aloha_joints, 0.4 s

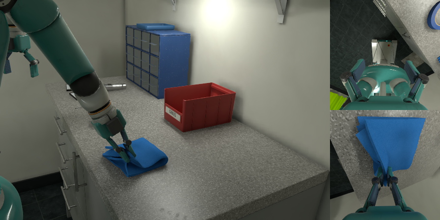R joints 27 -6 142 -74 32 -17, 308 -439 48, 20 -39 -90, 72 -56 40, 7. L joints -37 30 83 -16 80 42, 439 -3 192, 0 0 -100, 0 -100 0, 96. Torso joints 537. Camera -321 -706 454, 90 24 -37, 27 -96 4
[-0.642, 0.519, 1.456, -0.283, 1.389, 0.725, 1.00, 0.472, -0.098, 2.472, -1.298, 0.560, -0.302, 0.07, 0.537]

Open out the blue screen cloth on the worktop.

[-0.642, 0.519, 1.456, -0.283, 1.389, 0.725, 1.00, 0.456, -0.122, 2.413, -1.170, 0.600, -0.441, 0.05, 0.537]
